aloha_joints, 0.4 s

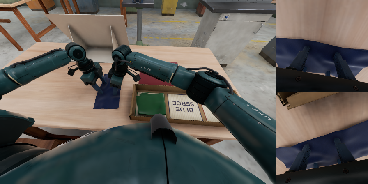R joints 72 -11 -80 64 -107 80 160, 436 187 16, -2 26 -97, -100 -5 0, 57. L joints 54 62 -59 106 85 -83 -49, 433 265 16, 1 -26 -97, 100 4 0, 58. Torso joints 361. Base. Head 10 52. Camera 103 13 442, 61 11 -79, 17 -98 0
[0.934, 1.077, -1.027, 1.851, 1.479, -1.444, -0.849, 0.53, 1.250, -0.200, -1.400, 1.117, -1.863, 1.388, 2.797, 0.52, 0.361, 0.000, 0.000, 0.000, 0.175, 0.907]

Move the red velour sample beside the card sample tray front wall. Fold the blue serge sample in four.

[0.943, 1.080, -1.022, 1.859, 1.486, -1.456, -0.843, 0.56, 1.259, -0.196, -1.394, 1.122, -1.856, 1.398, 2.789, 0.56, 0.361, 0.000, 0.000, 0.000, 0.173, 0.907]
